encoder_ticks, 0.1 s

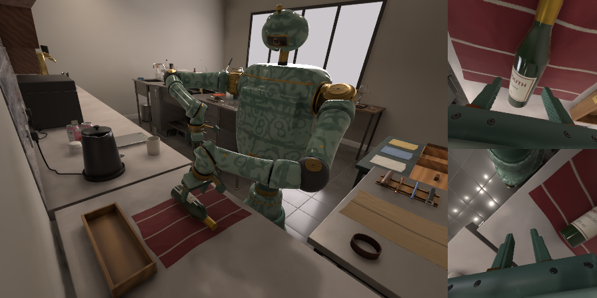R joints 96 48 -112 132 -129 88 -93, 320 -187 136, 0 -1 -100, 45 89 -1, 30. L joints 63 19 -77 89 95 -83 -2, 448 -16 84, 0 -39 -92, 100 0 0, 73. Torso joints 423. Base. Camera 799 508 557, -62 -67 -41, -75 66 6
3137,2600,770,3554,580,3053,985,30,2767,2268,1168,3060,3131,1101,2028,73,423,0,0,2048

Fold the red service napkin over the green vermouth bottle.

3102,2578,785,3542,553,3058,1097,30,2804,2332,1126,3181,3155,1024,2141,66,423,0,0,2048
